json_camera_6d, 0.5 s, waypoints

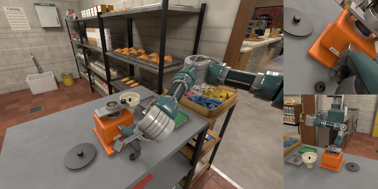R -36 210 482, 1 88 48, -60 -38 70, 23, tips 15 21 124, 15 74 126, 6 43 74, -10 40 66, -21 39 60. Base. Camera 467, -1 -88 -48
{"arm": {"position": [-0.036, 0.210, 0.482], "rotation": [-0.800, 0.296, -0.523, -0.601, -0.378, 0.704], "gripper": 0.023, "thumb": [0.015, 0.021, 0.124], "index": [0.015, 0.074, 0.126], "middle": [0.006, 0.043, 0.074], "ring": [-0.010, 0.040, 0.066], "little": [-0.021, 0.039, 0.060]}, "base": [0.000, 0.000, 0.000]}

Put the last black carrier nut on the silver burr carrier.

{"arm": {"position": [-0.036, 0.239, 0.501], "rotation": [-0.800, 0.296, -0.522, -0.600, -0.378, 0.705], "gripper": 0.023, "thumb": [0.015, 0.021, 0.124], "index": [0.015, 0.074, 0.125], "middle": [0.006, 0.043, 0.074], "ring": [-0.010, 0.041, 0.065], "little": [-0.021, 0.039, 0.060]}, "base": [0.000, 0.000, 0.000]}
